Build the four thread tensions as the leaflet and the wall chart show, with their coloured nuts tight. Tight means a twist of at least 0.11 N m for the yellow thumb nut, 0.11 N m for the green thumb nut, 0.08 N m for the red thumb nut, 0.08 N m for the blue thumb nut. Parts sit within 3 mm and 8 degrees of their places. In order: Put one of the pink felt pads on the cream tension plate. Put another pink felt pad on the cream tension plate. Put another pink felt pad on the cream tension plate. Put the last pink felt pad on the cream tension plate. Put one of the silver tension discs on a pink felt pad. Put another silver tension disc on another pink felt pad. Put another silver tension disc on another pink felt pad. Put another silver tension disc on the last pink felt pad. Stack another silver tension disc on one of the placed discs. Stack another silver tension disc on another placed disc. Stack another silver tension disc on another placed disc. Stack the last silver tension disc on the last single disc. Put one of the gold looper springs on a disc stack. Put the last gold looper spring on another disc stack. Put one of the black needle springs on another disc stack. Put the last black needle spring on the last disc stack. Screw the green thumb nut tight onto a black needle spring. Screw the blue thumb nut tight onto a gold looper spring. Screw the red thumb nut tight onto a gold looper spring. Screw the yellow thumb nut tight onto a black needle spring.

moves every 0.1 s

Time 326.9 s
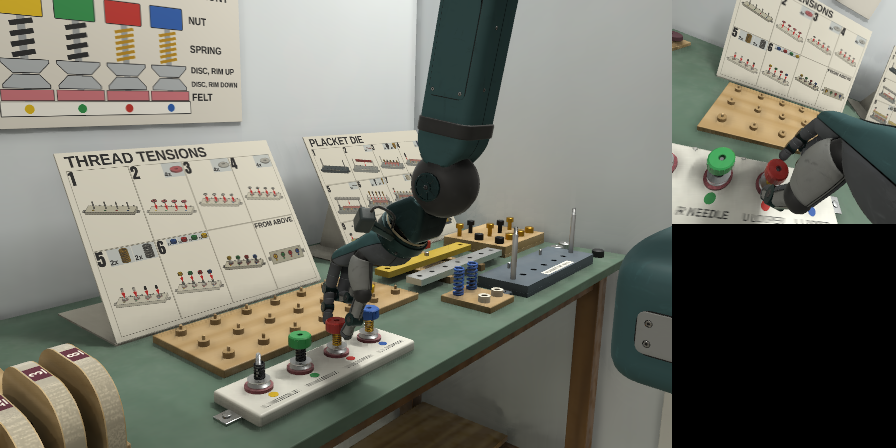C512 R501570436472595488456498590024t515520624i515573625m506544570e549437401

R500498500m500499504
R501489501m500500502
R502481504m500500502
R504483518501501498500m500500501
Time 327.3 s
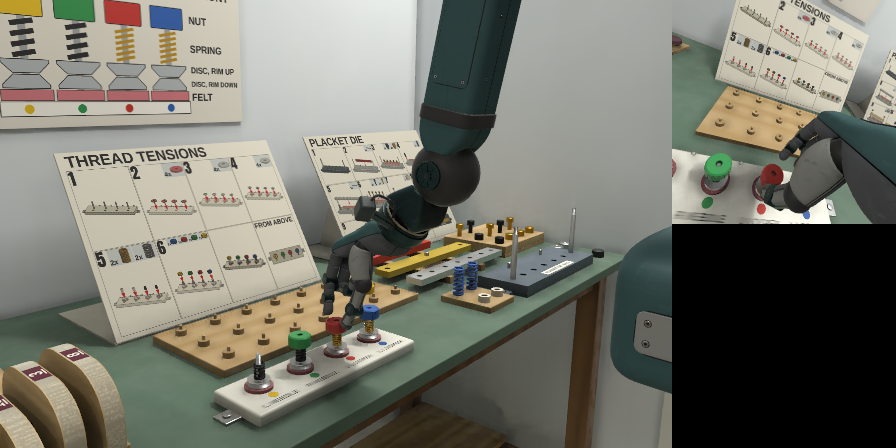C512 R501566436472595489456498590023t515521624i515574625m506544574e552433399

R505489535503501496500
R506495547503501495500
R508499552503501494500
R510500553504501494500
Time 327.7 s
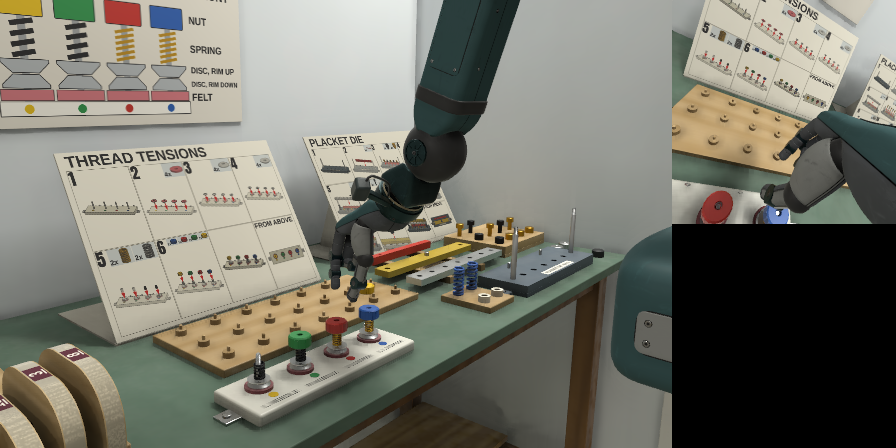C512 R504563454479598493458497591023t515521624i515574625m506543574e556434404

R510501553504500494500
R511502553503500494500
R511503553503499494500
R511505552504498494500
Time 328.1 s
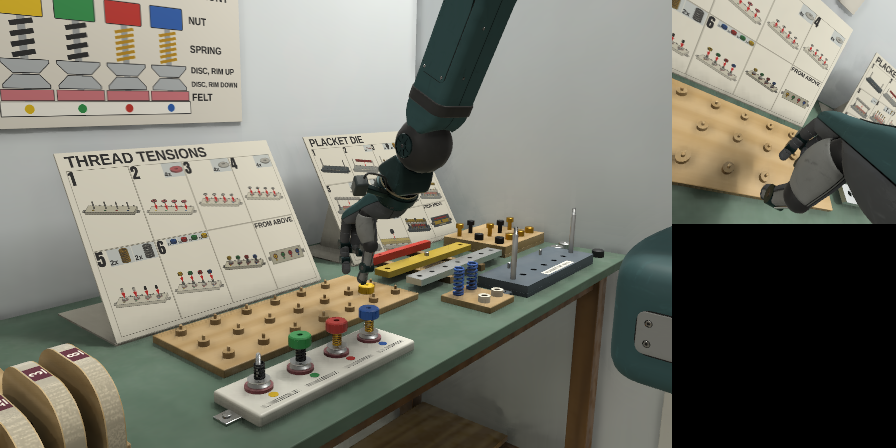C512 R508564477488599497457497590023t515521624i515574625m506543574e558440413

R512506551503498494500
R512508547503498494500
R511509542503498495500
R508513531502499496500
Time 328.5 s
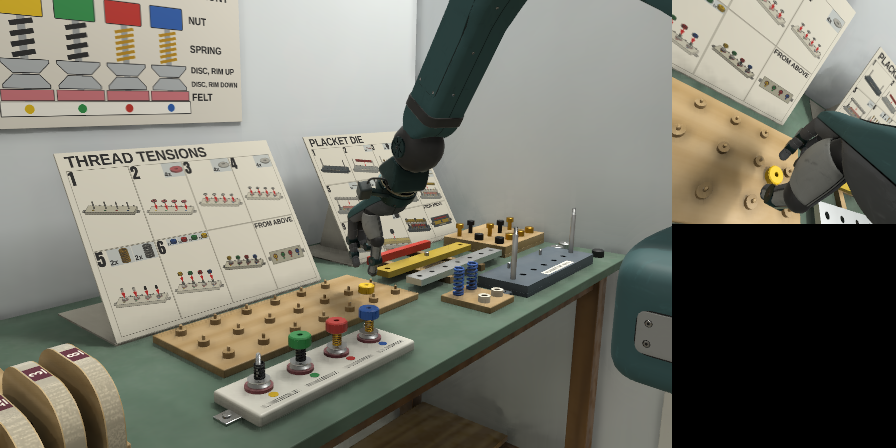C512 R513567495496600500454498589023t515521624i515574625m506543574e559449422

R505515519501499498500
R503510508
hold
hold
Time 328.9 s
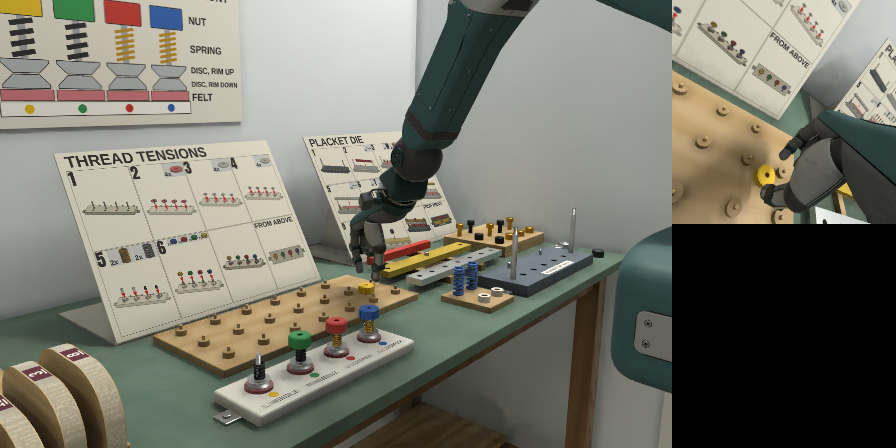C512 R515571502499600502453498588023t515521624i515574625m506543574e559453426

hold
R500500501
hold
R500500500
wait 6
R499500499
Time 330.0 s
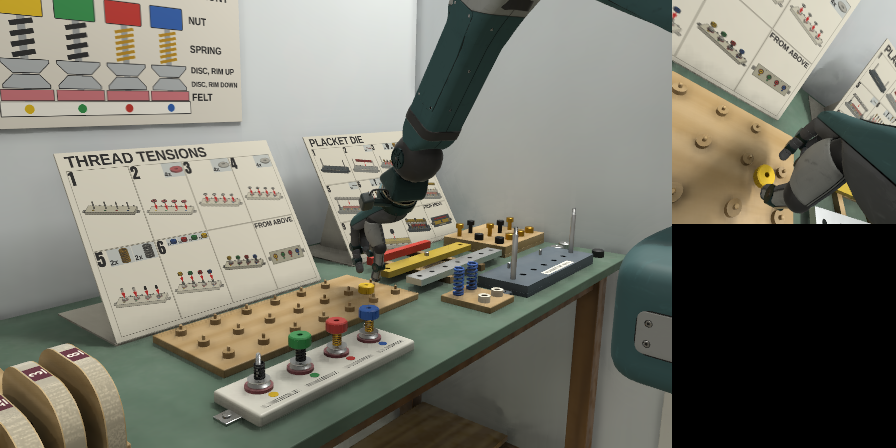C512 R515571502499600502453498588023t515521624i515574625m506543574e559453426

hold
R500499500
hold
R500501500
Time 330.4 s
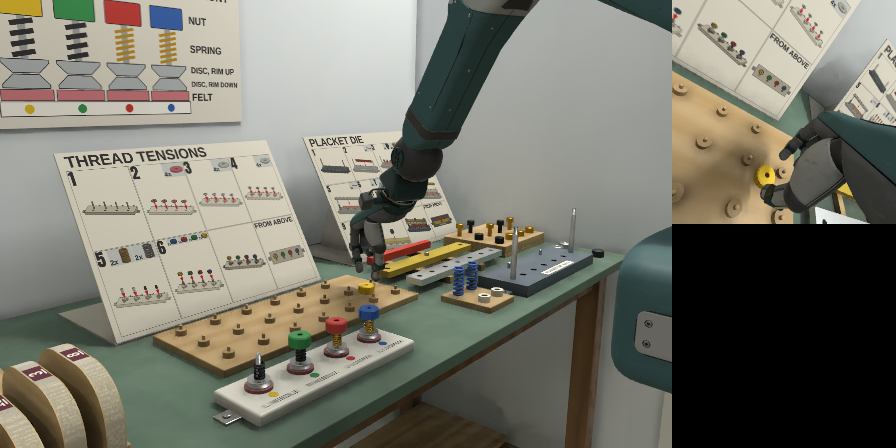C512 R515571502499600502453498588023t515521624i515574625m506543574e559453425

R500506501
R499511501
R499512501
R500511501
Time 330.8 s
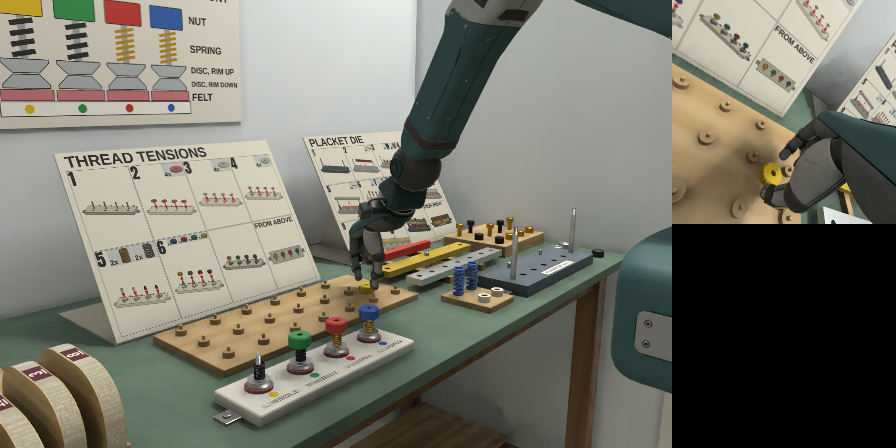C512 R514575502499600502453498588023t515521624i515574625m506543574e558456427

R500508501
R500507500
hold
hold
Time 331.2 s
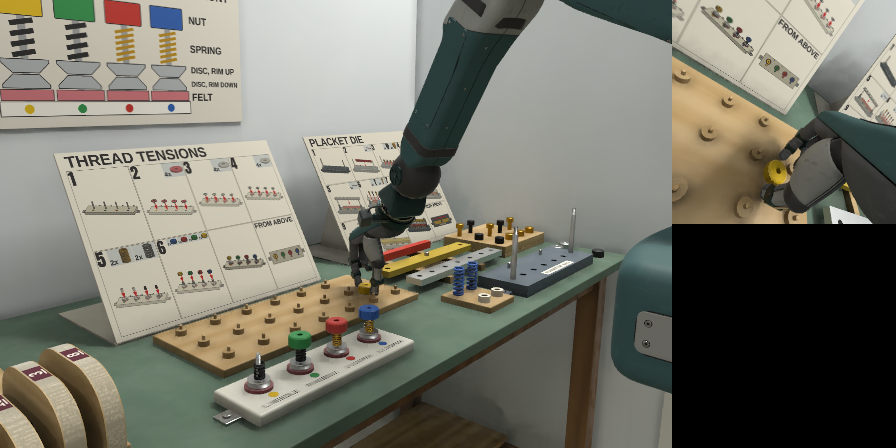C512 R514578502499600502453498588023t515521624i515574625m506543574e558458428

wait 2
Rt500504500i500496500
hold
Ri500496500
Rt500503500i500496500
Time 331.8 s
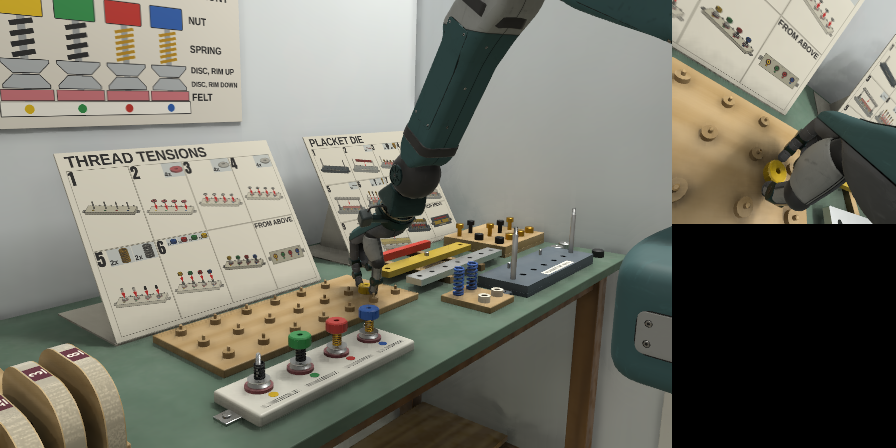C512 R514578502499600502453498588018t515524624i515570625m506543574e558458428

Ri500496500
Rt500503500i500495500
Rt500503500i500495500
Ri500495500
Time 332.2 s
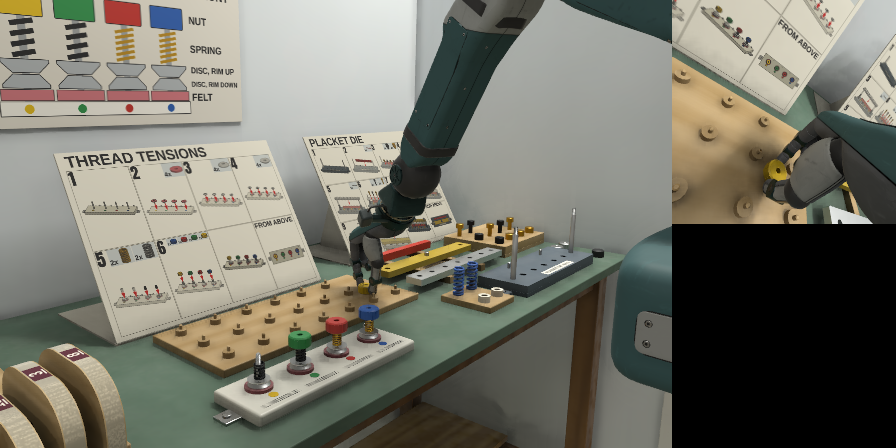C512 R514578502499600502453498588013t515526624i515566625m506543574e558458428

Rt500501500i500498499
Rt500505499i501495498m500500498
Rt500507499i501493498m500500497
Rm500500497
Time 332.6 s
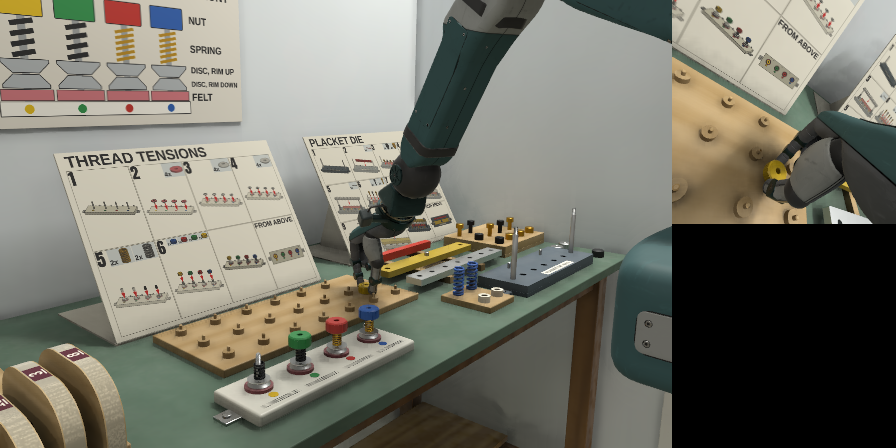C512 R514578502499600502453498588012t515527624i516564625m506544572e558458428

Rt501508498m500500497
Ri501493498m500500497
Rm500500497
hold
Rm500500497
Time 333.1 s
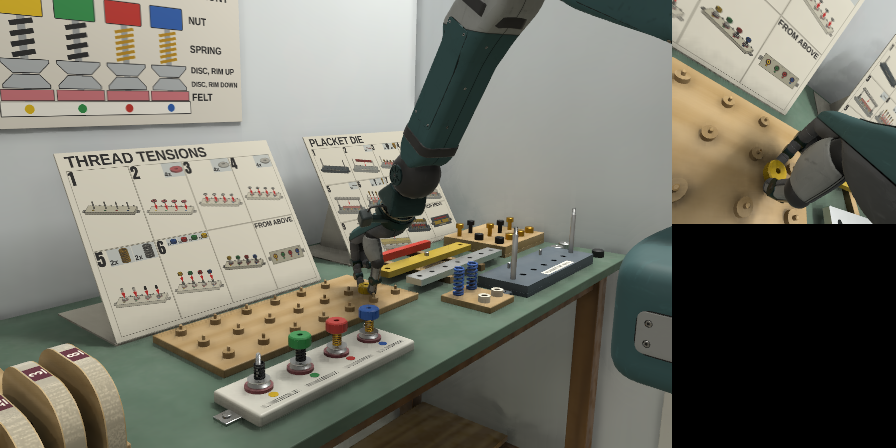C512 R514578502499600502453498588011t515527624i516564625m506544568e558458428

R500498500
R501494500m500500497
R500488497
R497483493500499500500m500501498
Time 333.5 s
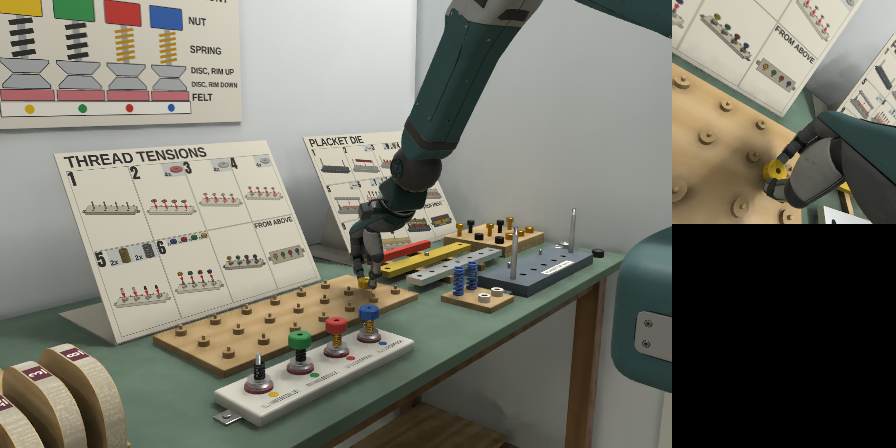C512 R514574501499600502453498588011t515527624i516564625m507544565e558456427

R492483483500497500500
R486485468500495500500
R482488456500493500500
R481490451500492500500
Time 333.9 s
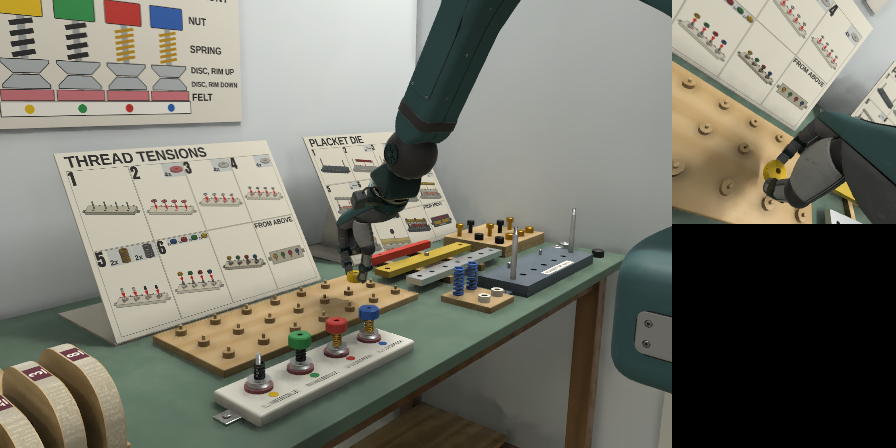C512 R508568487499600502446497584012t515527624i516564625m506545564e557447420

R480491449499491500500
R479491449499491500500
R478492450499491500500
R479494449499490500500
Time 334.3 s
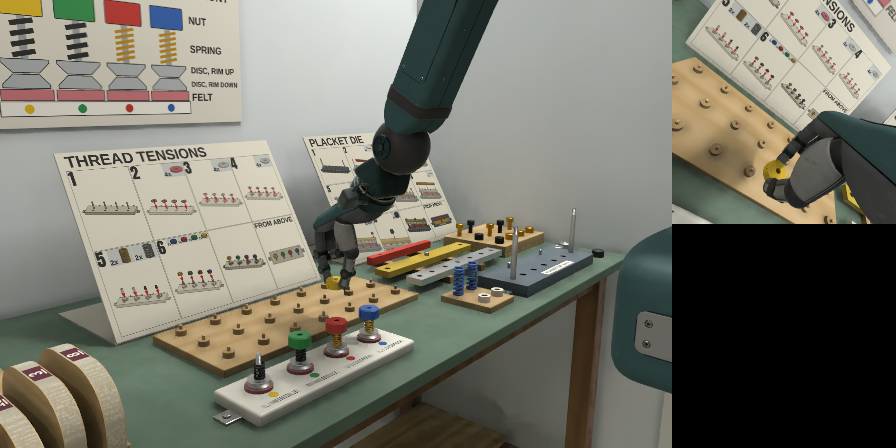C512 R499564466498600502435497576012t515527624i516564625m506545564e553440410

R479495448499490500500
R478494447499489500500
R478494447500489500500
R479495447500489500500
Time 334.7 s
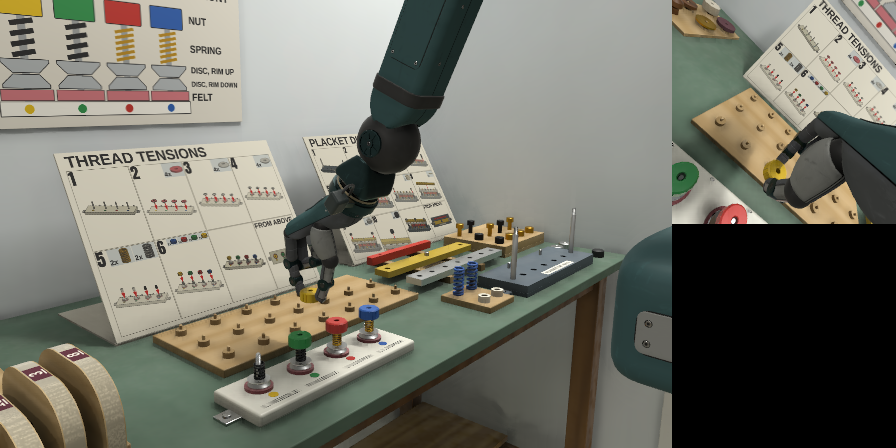C512 R491562444498600502424497565012t515527624i516564625m506545564e550435399

R480497448499489500500
R479500447499488500500
R479502449500488500500
R481505453500489500500
